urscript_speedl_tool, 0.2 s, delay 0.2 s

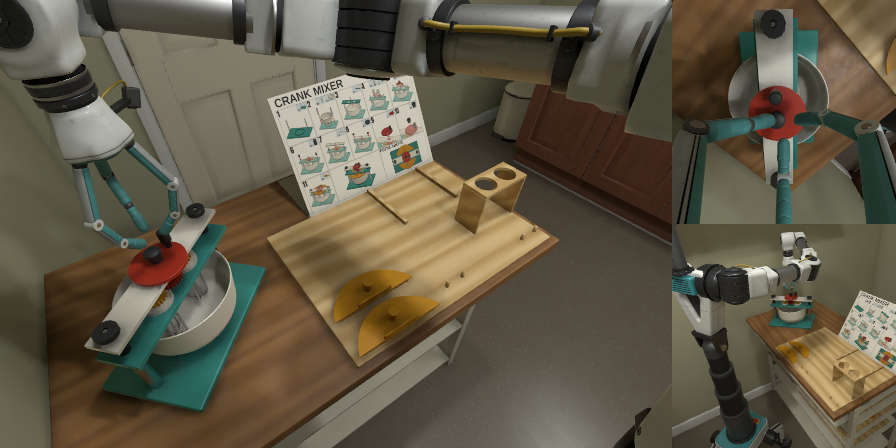R -295 359 366, 0 100 0, 73 1 -69, 26, tips 0 -18 199, 17 10 199, -17 9 199. Base. Camera 616, -3 70 72, 100 5 0

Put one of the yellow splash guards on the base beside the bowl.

speedl(in_tool([0.175, 0.119, 0.109, -0.02, -0.02, 0.15]), a=5)
rq_move(213)
set_thumb([0.000, -0.005, 0.003])
set_index([0.000, 0.000, 0.000])
set_middle([0.000, 0.000, 0.000])
set_base([0.000, 0.000, 0.00])
